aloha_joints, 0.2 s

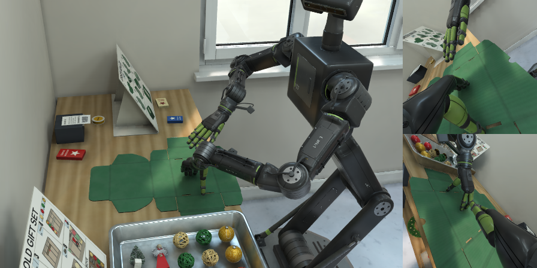R joints 41 50 -70 130 22 -61 49, 395 -96 865, 12 7 -99, 84 52 14, 28, tips 56 104 75, 26 141 100, 4 152 104, -17 145 97, -39 120 89. L joints 48 31 -60 85 80 -61 -46, 478 61 815, 1 -2 -100, -12 99 -3, 96, tips 15 12 123, 21 -106 124, 4 -106 125, -13 -107 122, -28 -104 102. Torso joints 440. Base. Camera 737 1356 1791, -17 -84 -51, -98 19 2
[0.835, 0.532, -1.055, 1.476, 1.402, -1.069, -0.798, 1.00, 0.015, 0.012, 0.123, 0.021, -0.106, 0.124, 0.004, -0.106, 0.125, -0.013, -0.107, 0.122, -0.028, -0.104, 0.102, 0.709, 0.877, -1.218, 2.262, 0.389, -1.058, 0.848, 0.29, 0.056, 0.104, 0.075, 0.026, 0.141, 0.100, 0.004, 0.152, 0.104, -0.017, 0.145, 0.097, -0.039, 0.120, 0.089, 0.440, 0.000, 0.000, 0.000]

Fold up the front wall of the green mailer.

[0.835, 0.530, -1.066, 1.467, 1.390, -1.077, -0.791, 1.00, 0.016, 0.012, 0.123, 0.021, -0.106, 0.124, 0.005, -0.097, 0.127, -0.013, -0.107, 0.122, -0.028, -0.104, 0.102, 0.674, 0.900, -1.219, 2.310, 0.351, -1.080, 0.875, 0.29, 0.058, 0.103, 0.074, 0.026, 0.141, 0.099, 0.004, 0.154, 0.101, -0.017, 0.144, 0.098, -0.040, 0.122, 0.085, 0.440, 0.000, 0.000, 0.000]
